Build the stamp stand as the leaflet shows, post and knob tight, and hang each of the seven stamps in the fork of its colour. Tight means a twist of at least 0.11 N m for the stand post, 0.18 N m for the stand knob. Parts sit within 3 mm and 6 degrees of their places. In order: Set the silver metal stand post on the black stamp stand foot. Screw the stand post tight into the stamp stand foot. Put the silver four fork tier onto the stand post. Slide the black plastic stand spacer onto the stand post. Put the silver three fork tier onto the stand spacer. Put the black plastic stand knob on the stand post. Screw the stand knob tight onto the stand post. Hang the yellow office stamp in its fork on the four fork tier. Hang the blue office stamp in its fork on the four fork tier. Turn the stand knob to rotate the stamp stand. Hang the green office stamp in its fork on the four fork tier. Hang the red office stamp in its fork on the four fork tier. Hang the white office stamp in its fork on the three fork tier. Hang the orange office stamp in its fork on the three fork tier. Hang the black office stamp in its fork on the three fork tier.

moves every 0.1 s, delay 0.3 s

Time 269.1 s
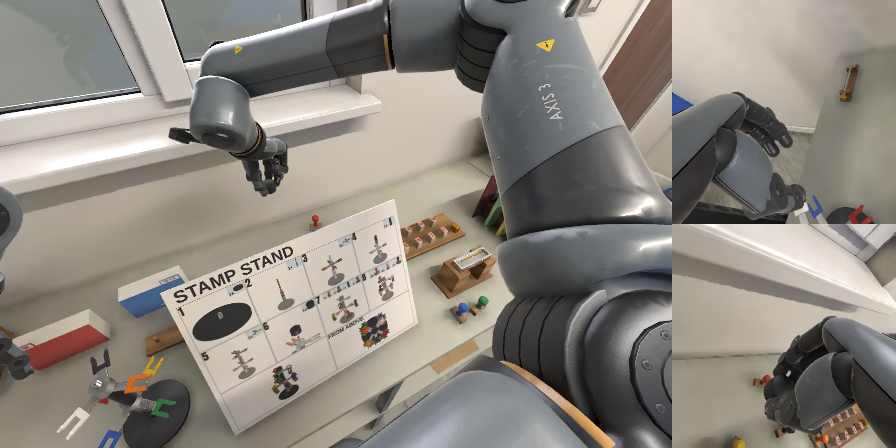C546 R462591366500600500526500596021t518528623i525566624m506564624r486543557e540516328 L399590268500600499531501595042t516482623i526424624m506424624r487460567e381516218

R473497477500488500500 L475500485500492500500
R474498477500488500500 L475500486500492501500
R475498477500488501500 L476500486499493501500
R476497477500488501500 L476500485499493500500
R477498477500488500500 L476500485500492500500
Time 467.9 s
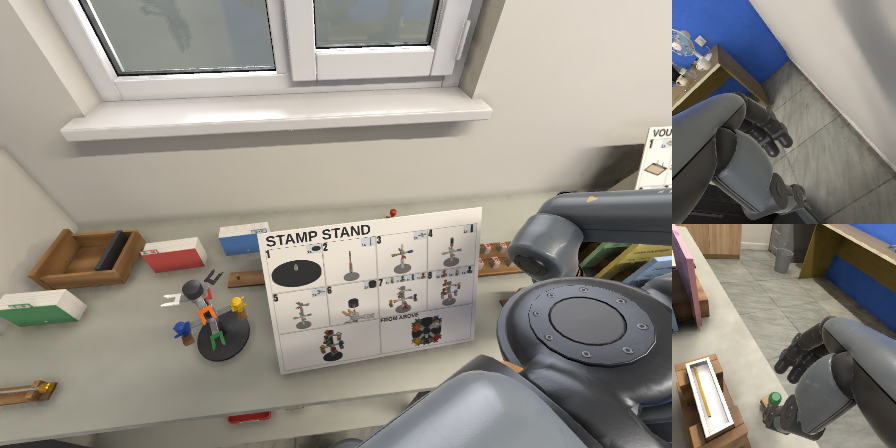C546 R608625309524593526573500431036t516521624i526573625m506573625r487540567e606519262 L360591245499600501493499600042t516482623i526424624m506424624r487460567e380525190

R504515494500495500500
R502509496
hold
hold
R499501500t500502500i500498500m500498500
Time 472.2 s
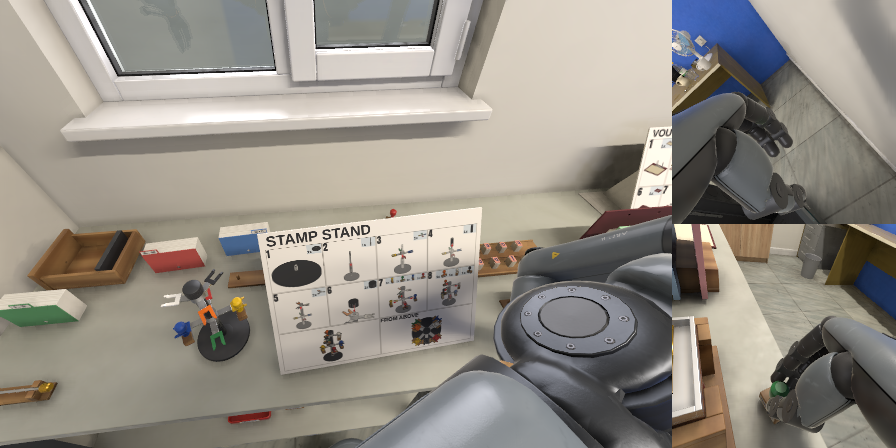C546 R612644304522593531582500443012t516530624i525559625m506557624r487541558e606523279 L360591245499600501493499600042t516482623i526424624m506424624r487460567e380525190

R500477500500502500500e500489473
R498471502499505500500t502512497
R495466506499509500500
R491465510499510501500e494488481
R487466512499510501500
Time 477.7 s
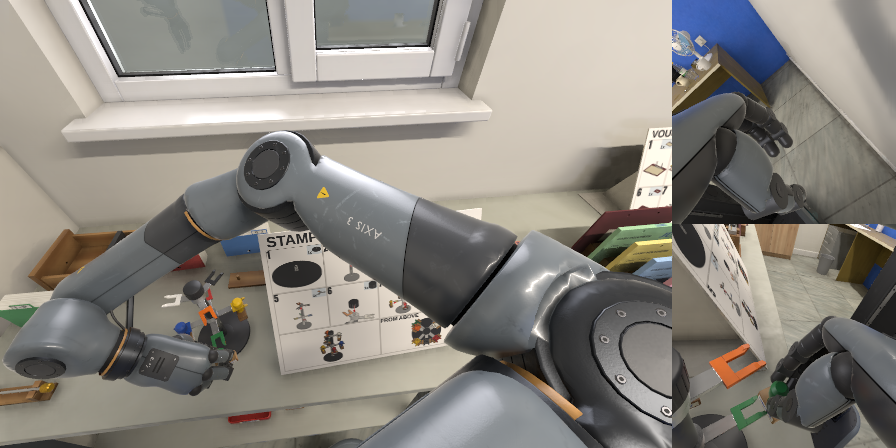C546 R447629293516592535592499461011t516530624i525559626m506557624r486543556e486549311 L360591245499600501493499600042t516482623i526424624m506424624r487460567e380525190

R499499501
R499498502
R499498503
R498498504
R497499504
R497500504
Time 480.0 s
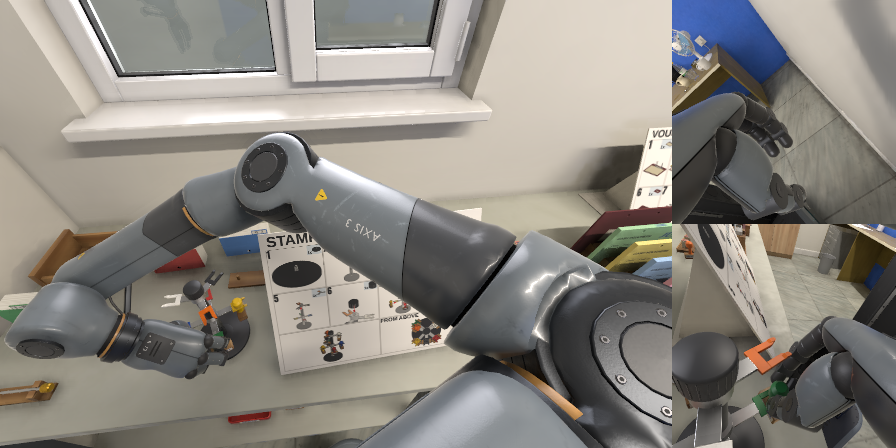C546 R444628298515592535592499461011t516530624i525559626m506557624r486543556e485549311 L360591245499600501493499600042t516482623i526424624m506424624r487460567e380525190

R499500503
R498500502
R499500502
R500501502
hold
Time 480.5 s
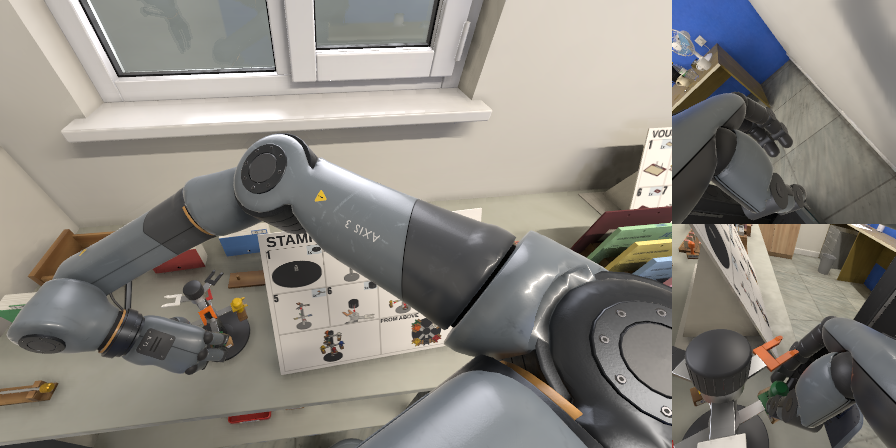C546 R443628300516593535592499461011t516530624i525559626m506557624r486543556e485549310 L360591245499600501493499600042t516482623i526424624m506424624r487460567e380525190

R500500500
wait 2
Rt501506498i500494498m500499500
Rt500501500i500499500m500499500
Rt500499500i500501500m500501500
Rt500499500i500502500m500502500
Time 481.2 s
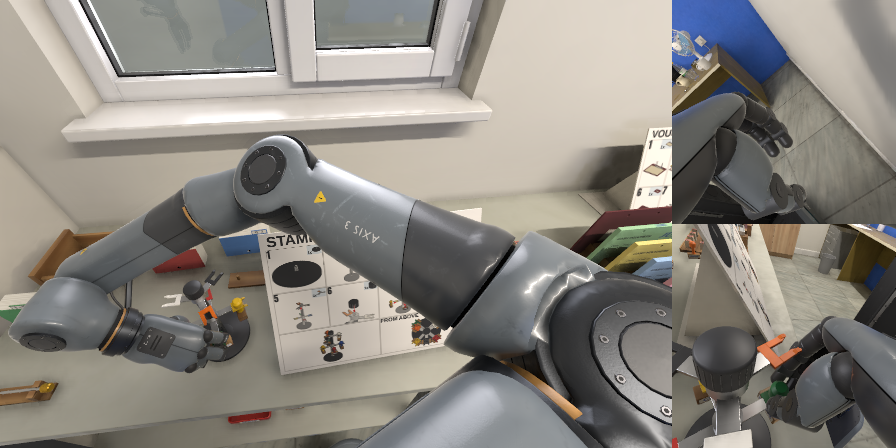C546 R443628301516592535592499461011t516530624i525559626m506557624r486543556e485550310 L360591245499600501493499600042t516482623i526424624m506424624r487460567e380525190

Rt500498500i500502500m500503500
R500500500500501500500t500498500i500503500m500503500
Rt501494500i501509499m500509500r500499503
Rt501496500i501507499r500498506
Rt501499500r500498507
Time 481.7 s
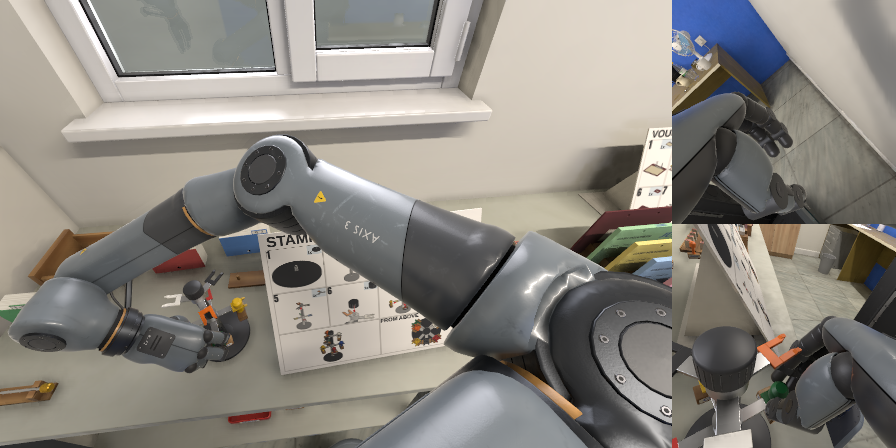C546 R443628301516592535592499461016t516528624i525562626m506560625r486543556e485550310 L360591245499600501493499600042t516482623i526424624m506424624r487460567e380525190

Rr500498506
Rr500499505
Rt500501500i500499500r500500503
hold
hold
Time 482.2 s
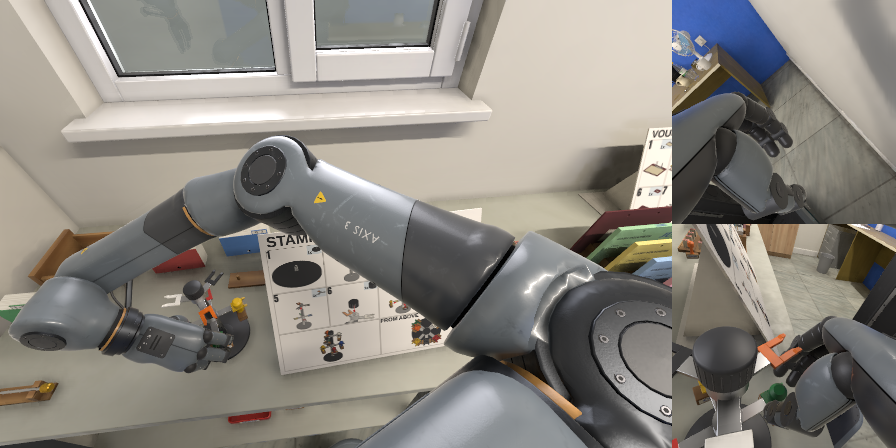C546 R443629301516592535592499460027t517525624i526569625m506568625r487540564e485550310 L360591245499600501493499600042t516482623i526424624m506424624r487460567e380525190

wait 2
R500498500
R500495500
R501492499
R501491498
R501490497
R501490495
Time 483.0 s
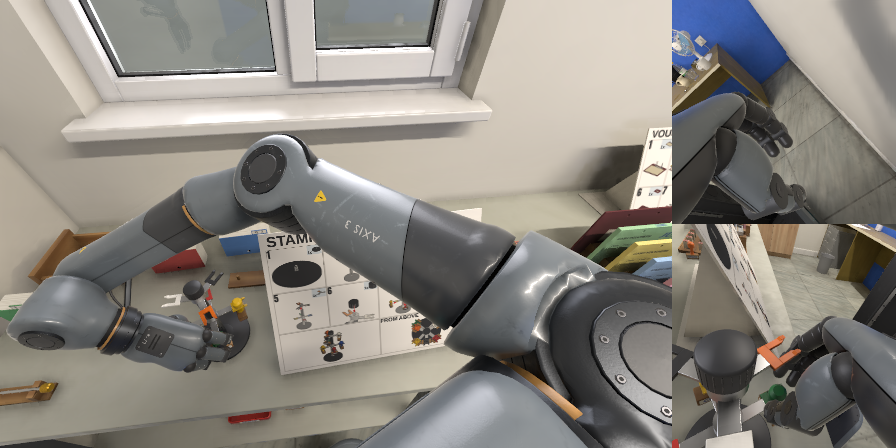C546 R443628301516592535592499460026t517525624i525568625m506568625r487540566e485549310 L360591245499600501493499600042t516482623i526424624m506424624r487460567e380525190

R502491492
R502492489
R503492489
R504493489
R505494490
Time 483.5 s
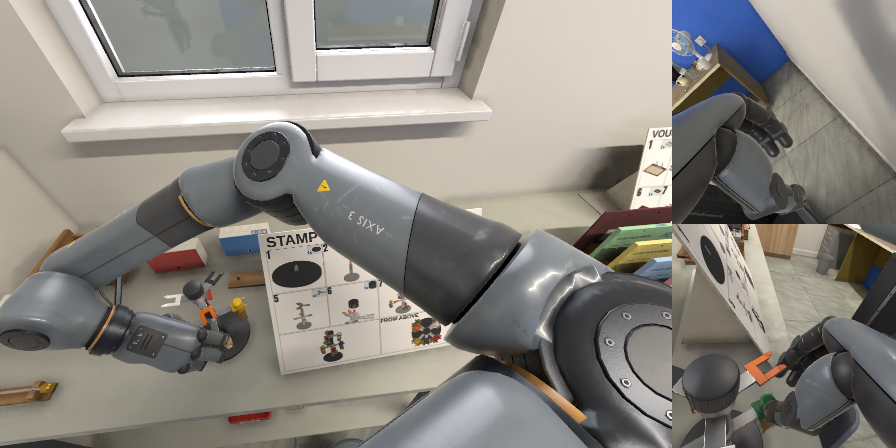C546 R444622298516593535592499460026t517525624i525568625m506568625r487540566e486546311 L360591245499600501493499600042t516482623i526424624m506424624r487460567e380525190

R504495492
R503497494
R502499496
R501499498
hold
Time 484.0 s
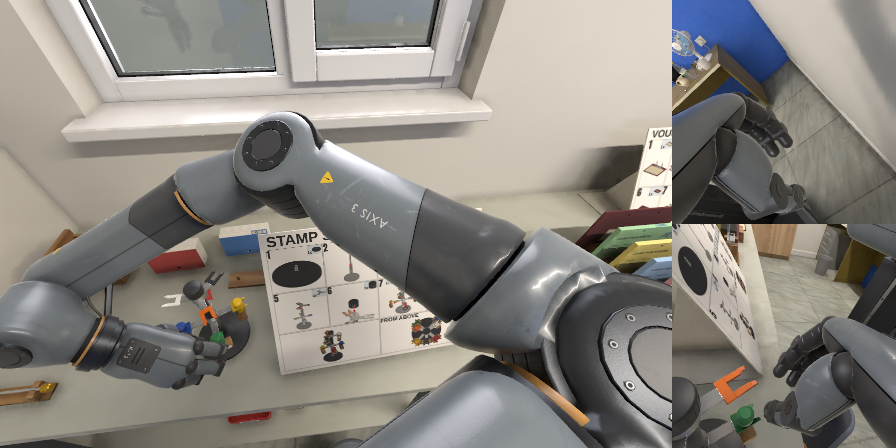C546 R445619292516592535592499460026t517525624i525568625m506568625r487540566e486544311 L360591245499600501493499600042t516482623i526424624m506424624r487460567e380525190

hold
hold
R503495499499500501500t500496500i500504500m500504500
R505490497498501502500
R508483497496503502500e511487509
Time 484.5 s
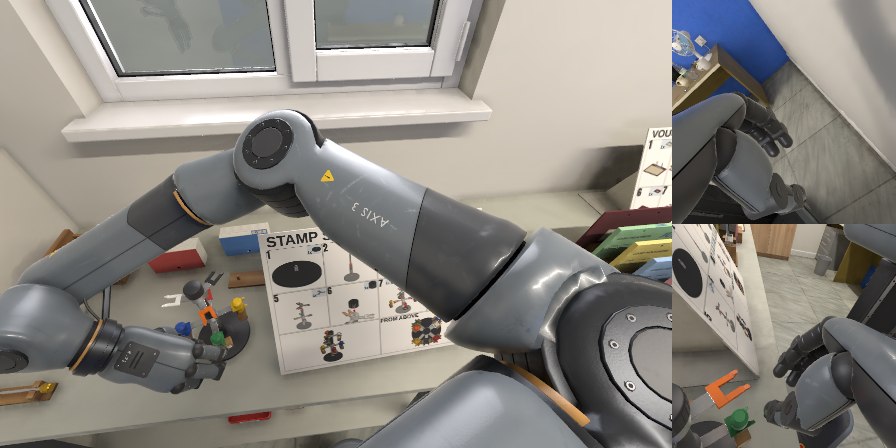C546 R446618291516592535592499460026t517525624i525568625m506568625r487540566e486543311 L360591245499600501493499600042t516482623i526424624m506424624r487460567e380525190

R511478497495504502500e514479510
R514473499494505503500e519474512
R516469503494505503500
R517467508495505502500
R518467512495505502500
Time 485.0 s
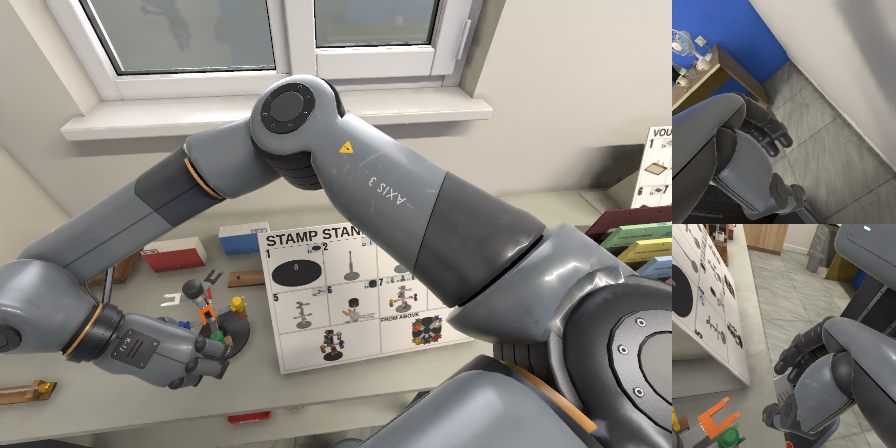C546 R450609290513595528590500456034t517522624i526572625m506572625r487540566e491537315 L360591245499600501493499600042t516482623i526424624m506424624r487460567e380526190

R519469515495504502500
R519471517496504501500
R520475517497504501500
R520479518498503501500e529488508
R522483519499500500500e527481502
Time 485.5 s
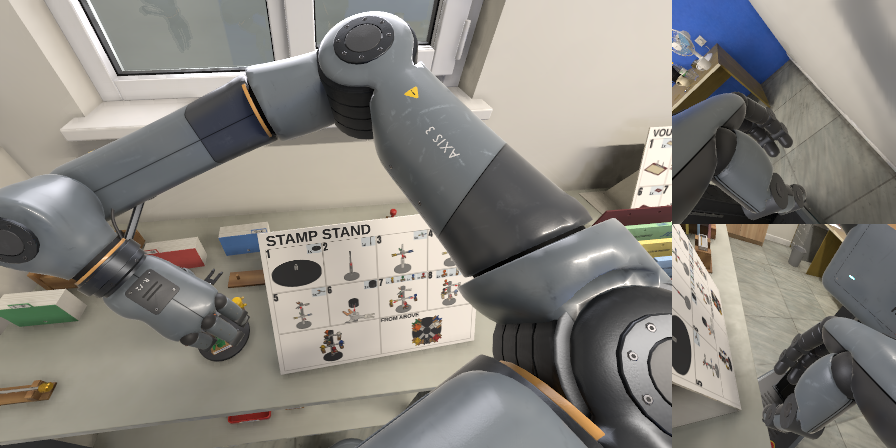C546 R460592295510598518586501449034t517521624i526572625m506572625r487540566e507526324 L360591245499600501493499600042t516482623i526424624m506424624r487460567e380525190

R524486521500497499500e526478499
R525487523501496499500e525478497
R525487524501497499500e526480496
R526489526501497499500e526481494
R526491527501496499500e526484494
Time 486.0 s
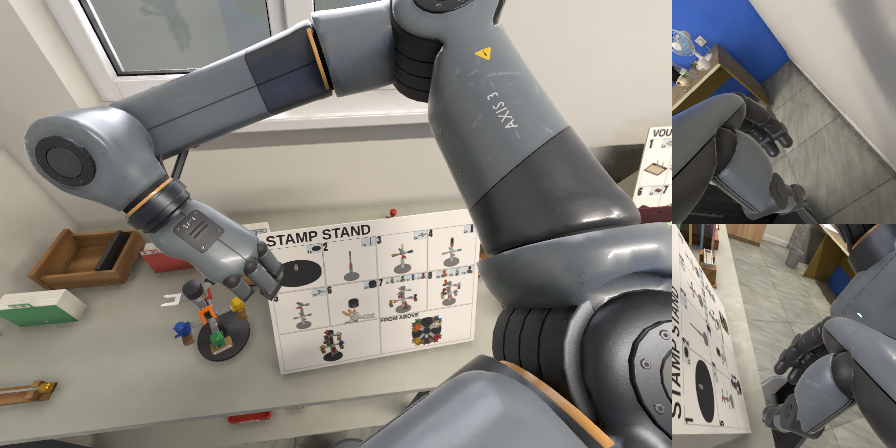C546 R472582306509598516586500448034t517521624i526572625m506572625r487540566e523518327 L360591245499600501493499600042t516482623i526424624m506424624r487460567e380526190

R526492527501496499500e525484492
R526493527501497499500
R526495527501496499500e524495496
R525499527501495499500e521493494
R525500527502494499500e519492493
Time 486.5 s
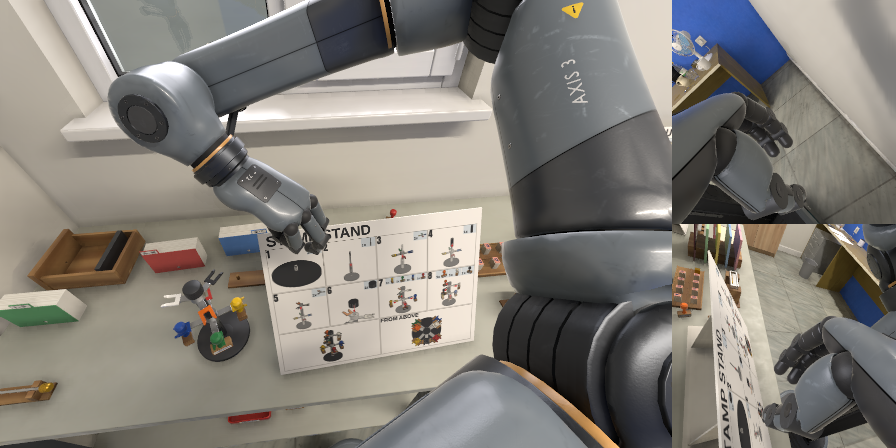C546 R486577320508598518589501454034t517521624i526572625m506572625r487540566e538508323 L360591245499600501493499600042t516482623i526424624m506424624r487460567e380525190

R525501527503493499500
R524503527503492499500
R524505529503492499500
R524507530503491499500e519502497
R524508529503491499500
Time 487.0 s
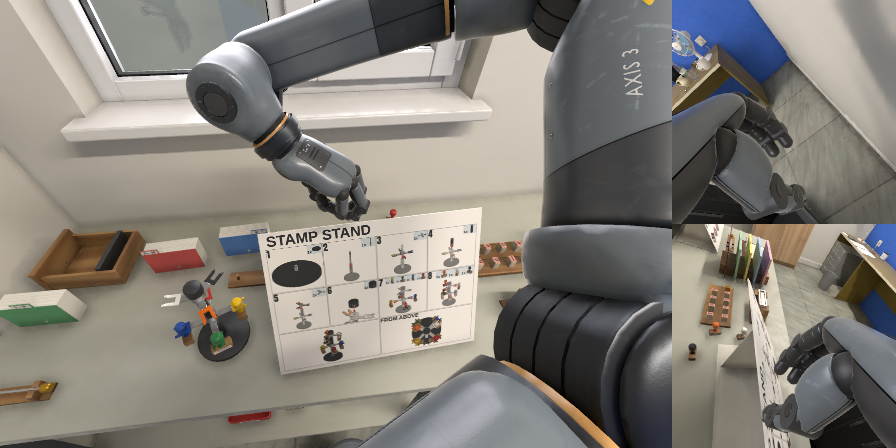C546 R500576335507597521594501465034t517521624i526572625m506572625r487540566e551505321 L360591245499600501493499600042t516482623i526424624m506424624r487460567e380525190

R523508528504492499500
R523509527503492499500
R522510526503491499500
R521510526503492499500
R520512524503493499500
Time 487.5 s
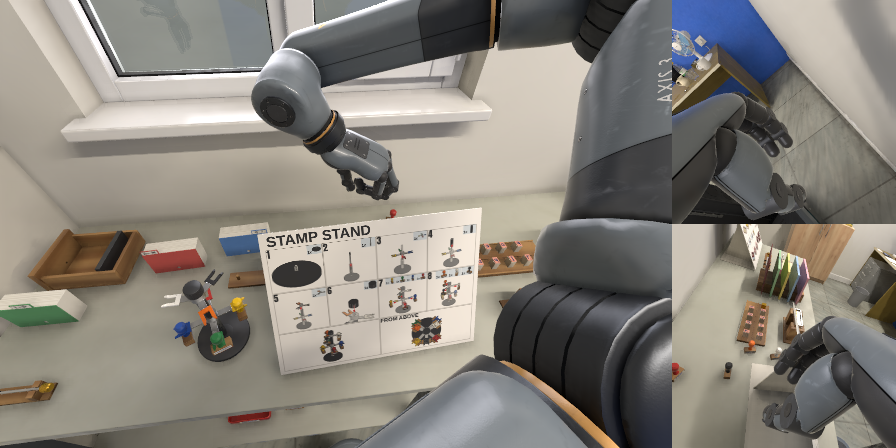C546 R514581351505596527598501480034t517521624i526572625m506572625r487540566e562507319 L360591245499600501493499600042t516482623i526424624m506424624r487460567e380525190

R519514522504495500500
R518519520504495500500
R518523520503496500500
R518527519503496500500
R517530518503496500500e508514502
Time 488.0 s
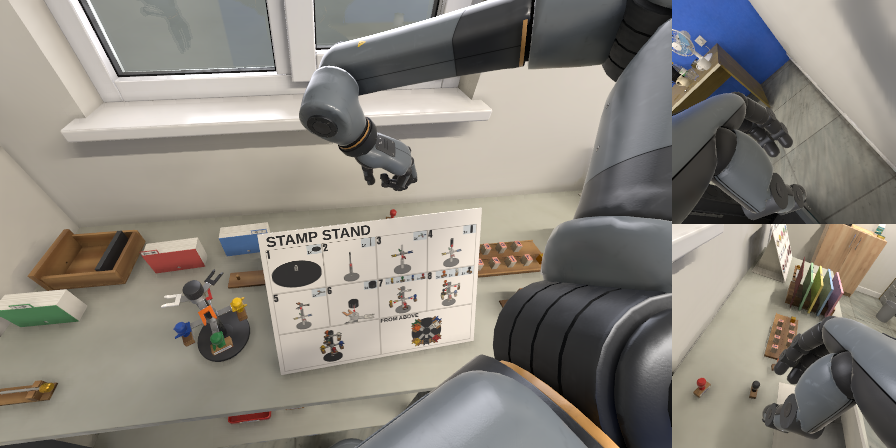C546 R525588365502595532600500493034t517521624i526572625m506572625r487540566e571512318 L360591245499600501493499600042t516482623i526424624m506424624r487460567e380525190

R516531517503496500500
R515531517504496500500e508518505
R514530517504496500500
R513531518503496500500
R511530519503498501500
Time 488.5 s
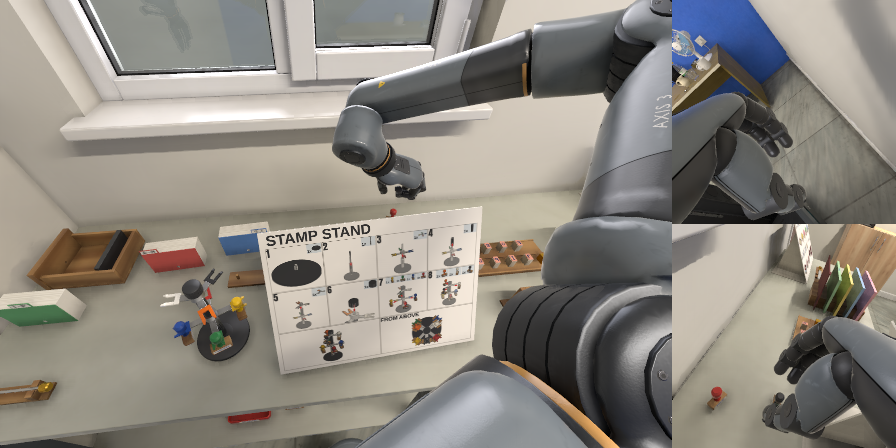C546 R534603375500593537600500501034t517521624i526572625m506572625r487540566e575518319 L360591245499600501493499600042t516482623i526424624m506424624r487460567e380525189

R510530518
R509531519502501500500
R507531520502501500500
R505530521502502500500
R504527521501502500500
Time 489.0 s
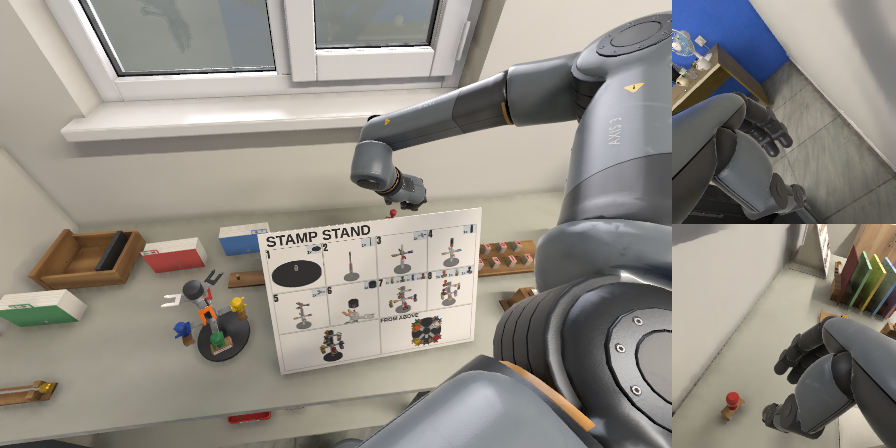C546 R541620385498591542600500505034t517521624i526572625m506572625r487540566e574526323 L360591245499600501493499600042t516482623i526424624m506424624r487460567e380525190

R501523520499503500500
R499517519498505501500
R498512515499505501500
R498508511499503500500
R499503506
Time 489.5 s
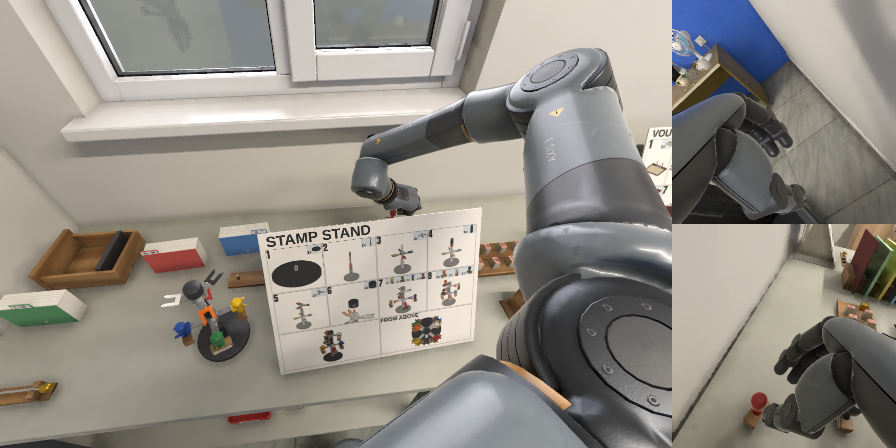C546 R543635397500591542600500500034t517521624i526572625m506572625r487540566e565535330 L360591245499600501493499600042t516482623i526424624m506424624r487460567e380525190

R500501501
hold
hold
R500501500t500501500i500499500m500499500
R500503500
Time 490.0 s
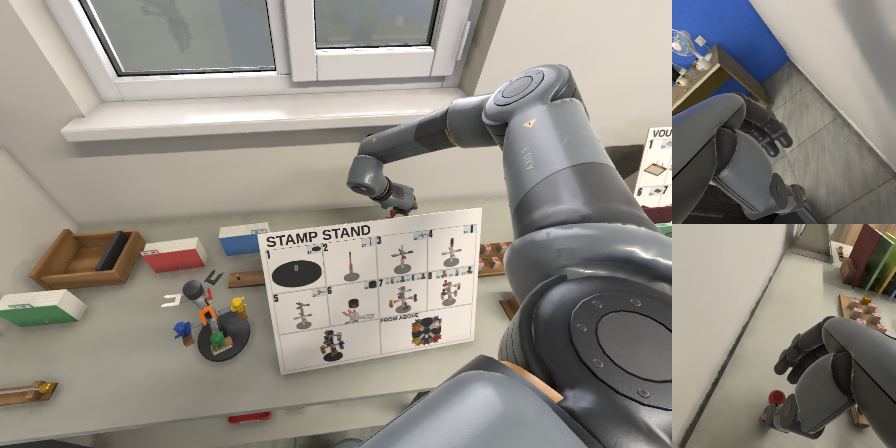C546 R543638401502591541600500496034t517521624i526572625m506572625r487540566e560540332 L360591245499600501493499600042t516482623i526424624m506424624r487460567e380525190

R500504500499501500500
R500506500
R500508500499502500500
R500508500499502500500
R500507500498501500500
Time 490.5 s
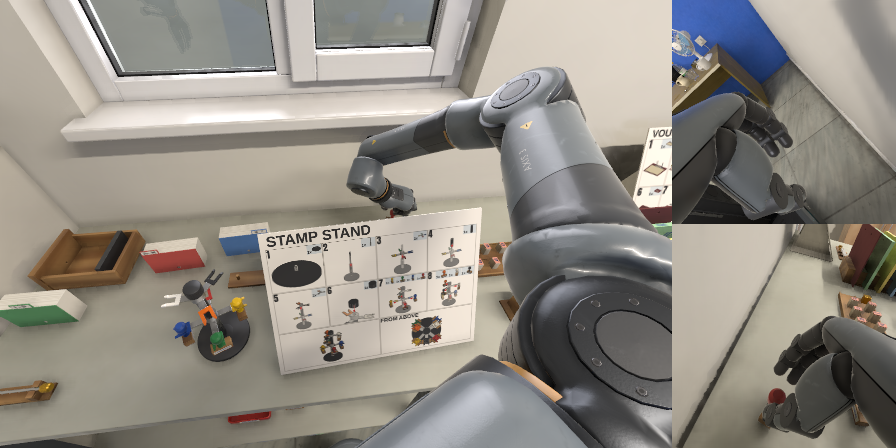C546 R543640401502592540600500495032t517522624i526571625m506571625r487540566e560540333 L360591245499600501493499600042t516482623i526424624m506424624r487460567e380525190

R500506501499501500500
R500505501
R500504500
R500502500499500501500
hold
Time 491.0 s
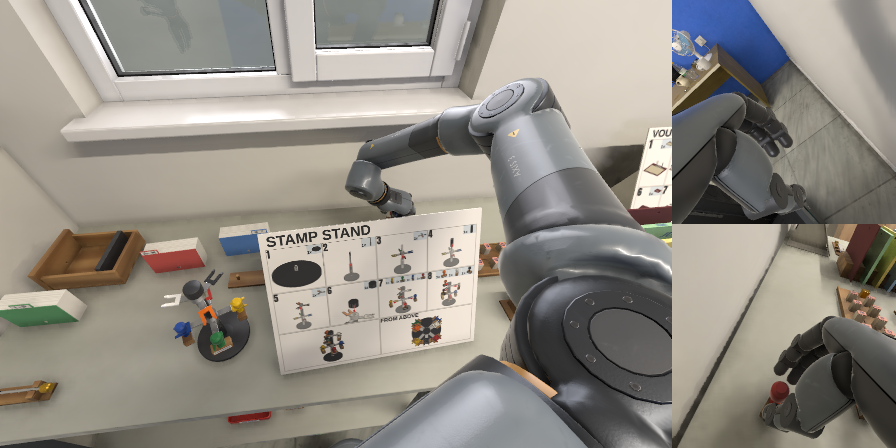C546 R543644401503592538600500493032t517522624i526571625m506571625r487540566e557544334 L360591245499600501493499600042t516482623i526424624m506424624r487460567e380525190

R501499500500500500500
hold
Rt500504500i500496500m500497500
Rt500506500i499494500m500495500
Ri499494500m500495500
Rt500505500i499493500m500495500
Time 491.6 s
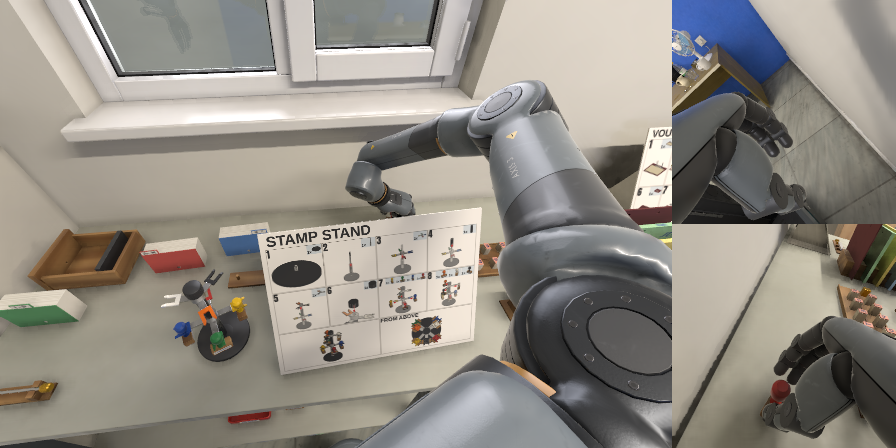C546 R543645401503593538600500493032t517522624i526571625m506571625r487540566e557544334 L360591245499600501493499600042t516482623i526424624m506424624r487460567e380525190

Rt500505500i499493500m500495500
Rt500505500i499493500m500495500
Rt500505500i499493500m500495500
Rt500500499i500498499m500495500
Rt500504499i500495499m500499500
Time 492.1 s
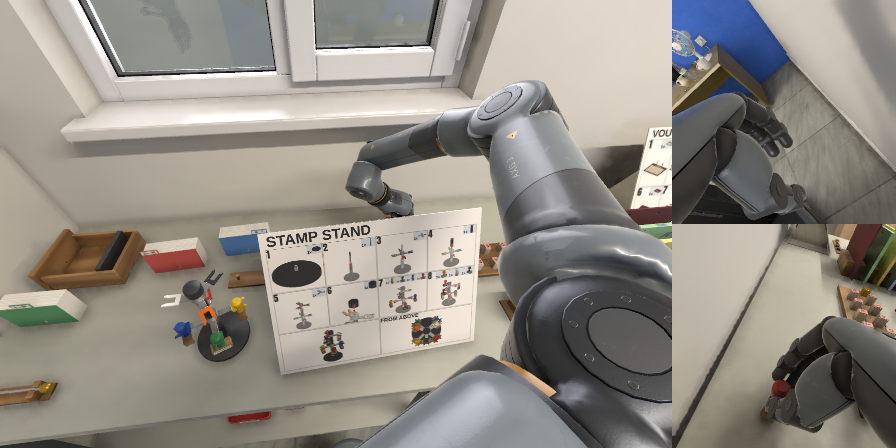C546 R543645401503593538600500493017t517530624i525562625m506564625r487540566e557544334 L360591245499600501493499600042t516482623i526424624m506424624r487460567e380525190

Rt500508498i500494498m500498499r500500499
Rt501513497i499493498m500498498r500500497
Rt501510497i500494498
Rr500500497
Rr500500497
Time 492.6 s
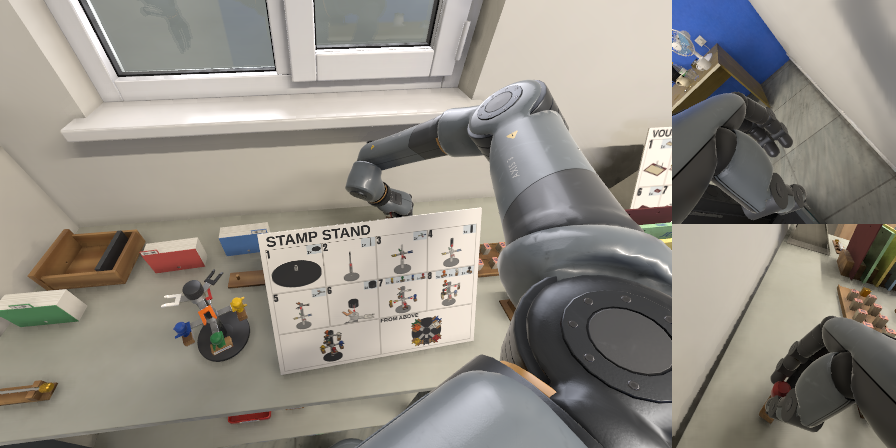C546 R543645401503593538600500493013t517530624i525559626m506561625r487540566e557544334 L360591245499600501493499600042t516482623i526424624m506424624r487460567e380525190

Rt502509498
Rr500500497
hold
hold
Rr500501498
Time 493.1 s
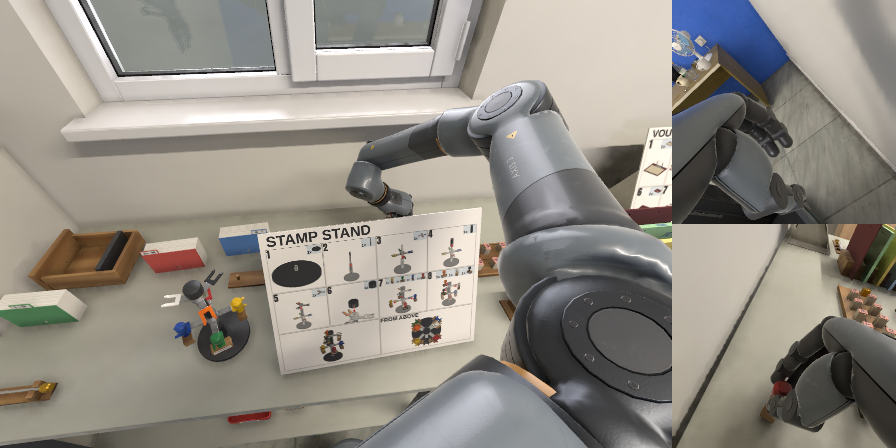C546 R543645401503593538600500493012t516531624i525559626m506561624r487540561e557544334 L360591245499600501493499600042t516482623i526424624m506424624r487460567e380525190

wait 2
R500495498501500500500r500501499
R501489496502499500500t501510498
R502483494502498499500i499493498r500501499
R502478490502497499500
R499474484502497500500t502510497m500497499
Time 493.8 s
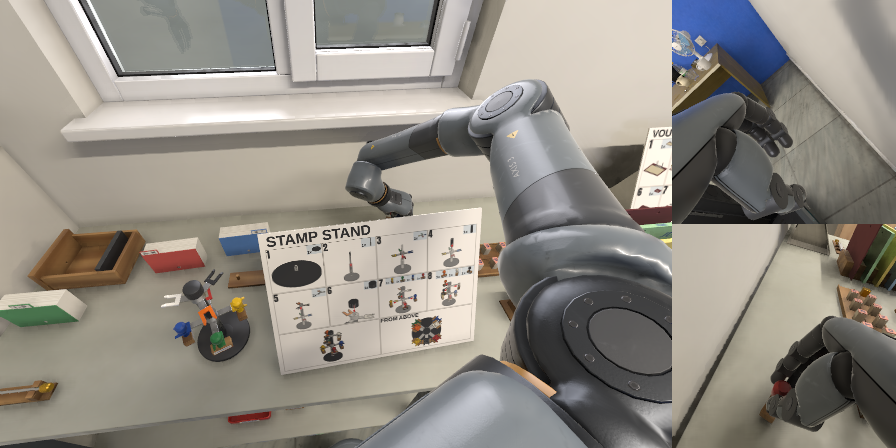C546 R543644401503592538600500493012t517531624i525559626m506561624r487542558e558544333 L360591245499600501493499600042t516482623i526424624m506424624r487460567e380525190

R496472479501497500500t502511497i499492497
R492471477500497500500m500496499
R490471477
R487471479498503500500
R484471482496506500500e498486496
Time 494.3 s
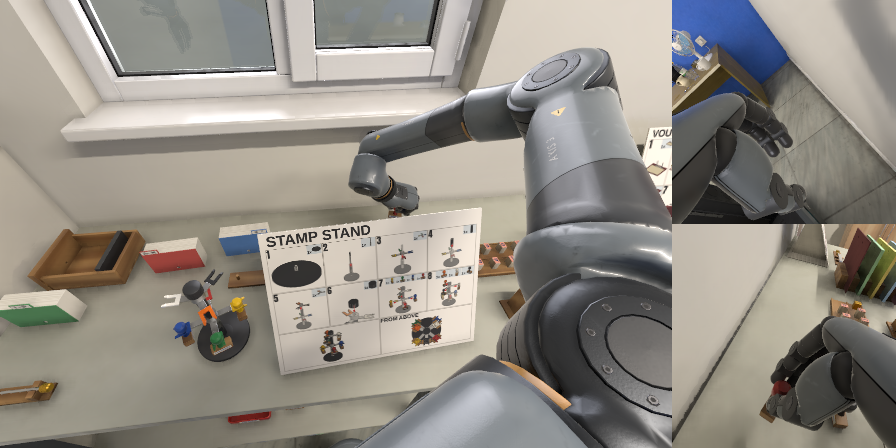C546 R542631394501591541600500498012t517531624i525559626m506561624r486543557e566534329 L360591245499600501493499600042t516482623i526424624m506424624r487460567e380525190

R482471483495507500500
R481470483494508500500
R479471483494508500500
R478474483494508500500
R478477484494508501500
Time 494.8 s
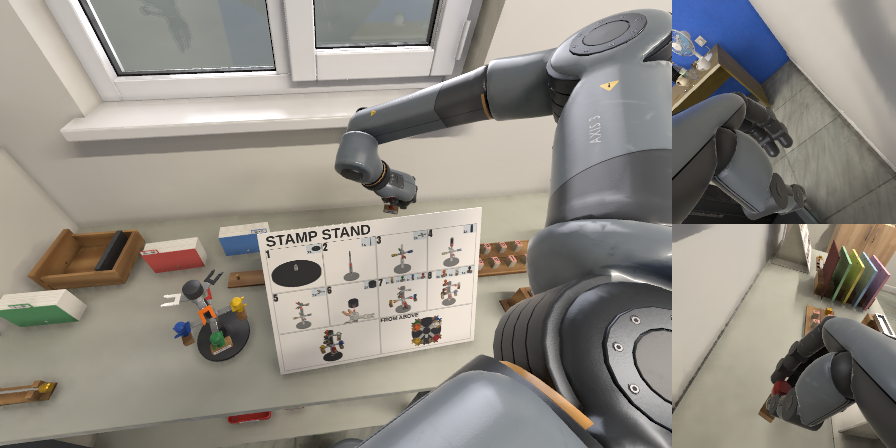C546 R535615383503593538600500493012t517531624i525559625m506560625r486543557e569525326 L360591245499600501493499600042t516482623i526424624m506424624r487460567e380525190

R478478485495509501500
R477479485496512501500
R476479485497516502500
R476480484497517502500
R476480484496516502500e481495503
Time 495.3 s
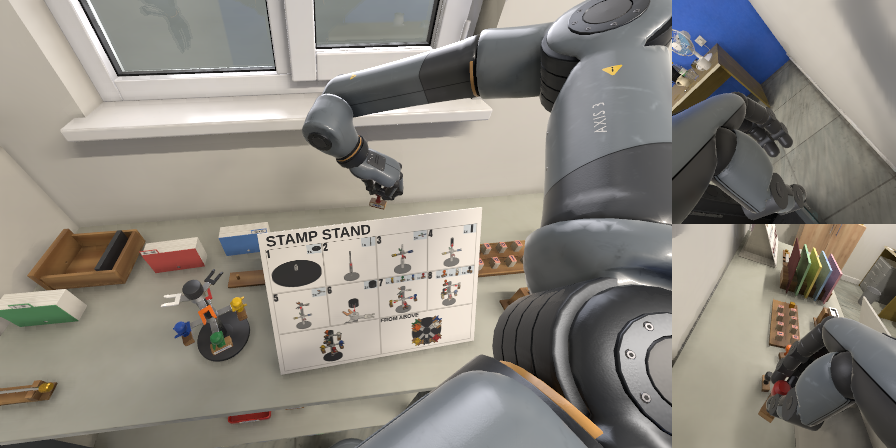C546 R523601373507596527597500477012t517531624i525559625m506560625r486543557e564522326 L360591245499600501493499600042t516482623i526424624m506424624r487460567e380525190

R475482485496516502500e478491501
R474483486497517502500
R474485487497517502500
R475488488497517502500e482500503
R476491489497517502500
